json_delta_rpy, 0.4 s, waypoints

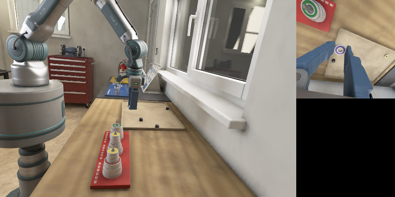R 433 -351 922, 5 14 -99, 30 94 15, 30. Base. Camera 115 -991 1156, 51 81 -27, 86 -51 9

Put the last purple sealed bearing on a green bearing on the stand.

{"arm": {"position": {"x": -77.8, "y": -55.2, "z": 2.7}, "rotation": {"roll": -0.1, "pitch": 0.2, "yaw": -5.4}, "grip": 0.00}, "base": {"forward": 0.0, "left": -0.2, "turn_left": 0.0}}
